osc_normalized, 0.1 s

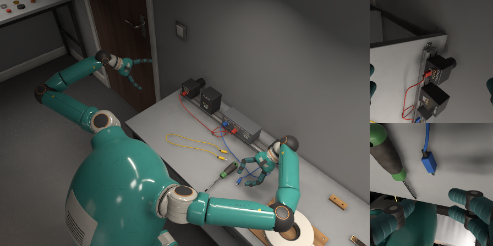R 414 -270 77, -57 32 -76, -12 -94 -31, 39, tips 0 -29 146, 12 28 147, -12 28 147. L 438 441 192, 72 -25 -65, 69 13 71, 126, tips 0 75 145, 12 -74 147, -12 -74 147. Base. Camera -222 -583 1165, 45 49 -75, 73 -68 0

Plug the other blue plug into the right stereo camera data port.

[0.038, -0.024, -0.035, 0.008, -0.089, 0.075, 0.38, 0.000, 0.000, 0.000, 0.000, 0.000, 0.000, 0.000, 0.000, 0.000, 0.000, 0.000, 0.000, 0.000, 0.000, 0.000, -1.00, 0.000, 0.000, 0.000, 0.000, 0.000, 0.000, 0.000, 0.000, 0.000, 0.000, 0.000, 0.000]
